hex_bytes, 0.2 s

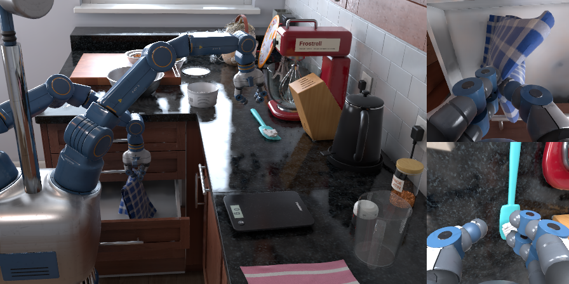R 156 628 1669, 19 97 12, 97 -21 15, 25, tips 0 -25 116, 16 23 117, -15 22 117. L -274 964 1666, 1 100 0, -99 1 -11, 0, tips 0 12 116, 17 -7 119, -16 -7 119. Camera 1664, 1 44 90, 100 -3 0

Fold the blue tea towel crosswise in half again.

800800800800800800C868008008008008008008008008007F965473882A8057FFFFF800800800800800800800800800
